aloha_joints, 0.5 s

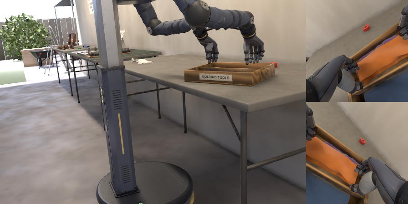R joints 13 35 -28 90 45 -50 -10, 518 -227 887, -2 3 -100, 86 51 0, 38, tips 15 19 125, 21 72 125, 4 72 125, -13 72 122, -27 74 109. L joints 22 0 -70 86 -16 -98 97, 416 -51 889, 2 -3 -100, -86 -51 0, 38, tips 15 -19 125, 21 -72 125, 4 -72 125, -13 -73 121, -27 -75 109. Torso joints 881. Base. Camera -381 -1416 1086, 30 92 -25, 94 -33 -8
[0.391, -0.008, -1.219, 1.502, -0.283, -1.716, 1.692, 0.39, 0.015, -0.019, 0.125, 0.021, -0.072, 0.125, 0.004, -0.072, 0.125, -0.013, -0.073, 0.121, -0.027, -0.075, 0.109, 0.235, 0.613, -0.496, 1.566, 0.792, -0.874, -0.179, 0.39, 0.015, 0.019, 0.125, 0.021, 0.072, 0.125, 0.004, 0.072, 0.125, -0.013, 0.072, 0.122, -0.027, 0.074, 0.109, 0.881, 0.000, 0.000, 0.000]

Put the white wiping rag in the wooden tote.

[0.465, 0.012, -1.161, 1.624, -0.226, -1.830, 1.600, 0.31, 0.015, -0.027, 0.123, 0.021, -0.070, 0.125, 0.004, -0.070, 0.125, -0.013, -0.070, 0.121, -0.027, -0.073, 0.109, 0.340, 0.603, -0.494, 1.627, 0.785, -1.017, -0.109, 0.30, 0.015, 0.027, 0.123, 0.021, 0.069, 0.125, 0.004, 0.070, 0.125, -0.013, 0.071, 0.122, -0.027, 0.073, 0.109, 0.881, 0.000, 0.000, 0.000]
